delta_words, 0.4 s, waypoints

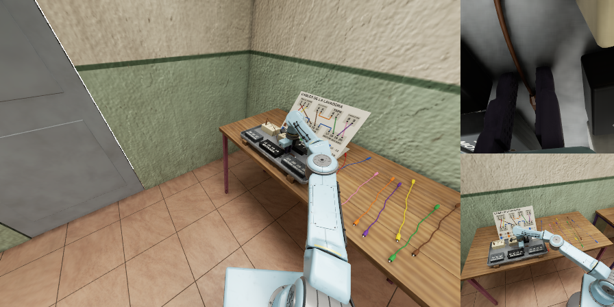R 348 573 708, 4 100 -8, 87 0 50, 18. Base. Camera 620, 0 64 76, 100 0 0

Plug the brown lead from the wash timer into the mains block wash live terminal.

R right 4 down 1 near 5 tipnear 3 tipright 2 close 3 B500500500
